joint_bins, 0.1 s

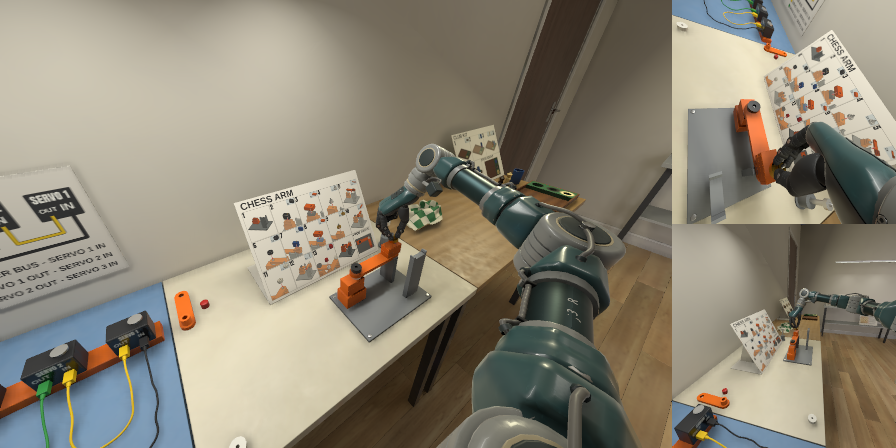R joints 95 88 -88 65 113 -83 -60, 425 -593 953, -13 -6 -99, 79 60 -14, 4, tips 14 37 124, 23 54 126, 6 59 124, -10 43 56, -22 42 51. Torso joints 626. Base. Head -44 33. Camera 116 -69 1368, 60 -58 -54, -70 -72 0

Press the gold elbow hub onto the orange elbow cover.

128 128 128 128 128 128 128 0 128 128 128 128 128 128 128 128 128 128 128 128 128 128 128 128 128 128 128 128 128
